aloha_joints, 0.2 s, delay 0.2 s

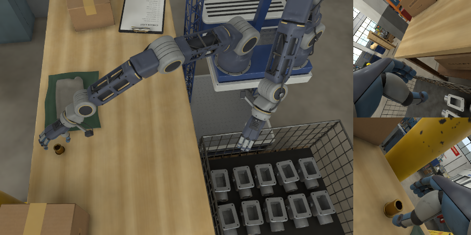R joints 63 69 -14 47 29 13 -17, 505 -882 69, 9 -25 -96, 33 -90 27, 65, tips 13 1 104, 17 78 105, 3 78 105, -11 78 102. L joints -61 28 -26 121 -39 -12 49, 601 -200 110, 7 -5 -100, -81 57 -9, 41, tips 13 -12 104, 17 -66 105, 3 -66 105, -10 -66 102. Torso joints 547. Camera 993 -529 1049, -48 9 -87, 14 99 3
[-1.062, 0.493, -0.454, 2.106, -0.687, -0.203, 0.849, 0.51, 0.013, -0.012, 0.104, 0.017, -0.066, 0.105, 0.003, -0.066, 0.105, -0.010, -0.066, 0.102, 1.104, 1.202, -0.241, 0.820, 0.506, 0.231, -0.304, 0.80, 0.013, 0.001, 0.104, 0.017, 0.078, 0.105, 0.003, 0.078, 0.105, -0.011, 0.078, 0.102, 0.547]

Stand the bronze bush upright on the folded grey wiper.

[-1.062, 0.494, -0.454, 2.106, -0.686, -0.203, 0.849, 0.50, 0.013, -0.012, 0.104, 0.017, -0.067, 0.105, 0.004, -0.066, 0.105, -0.011, -0.066, 0.103, 1.125, 1.222, -0.207, 0.788, 0.506, 0.213, -0.332, 0.81, 0.013, 0.001, 0.104, 0.017, 0.078, 0.105, 0.003, 0.078, 0.105, -0.011, 0.078, 0.102, 0.547]
